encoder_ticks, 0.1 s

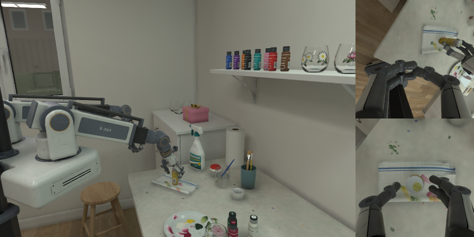R joints 25 68 51 11 -45 65, 550 -364 67, 42 -4 -91, -11 -99 -1, 59, tips 0 -39 146, 12 38 147, -12 38 147. L joints -22 81 151 25 -77 97, 556 -142 153, -8 -41 -91, -15 -90 42, 0, tips 0 4 129, 12 -4 131, -12 -4 130. Torso joints 694. Camera -465 -911 639, 87 44 -23, 45 -89 -3
2330,2825,51,2177,1532,2789,59,0,-39,146,12,38,147,-12,38,147,1798,2971,151,2332,1171,3156,0,0,4,129,12,-4,131,-12,-4,130,694

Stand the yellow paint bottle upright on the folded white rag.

2333,2880,34,2169,1478,2799,59,0,-39,146,12,38,147,-12,38,147,1798,2971,151,2332,1172,3156,0,0,4,129,12,-4,131,-12,-3,130,694
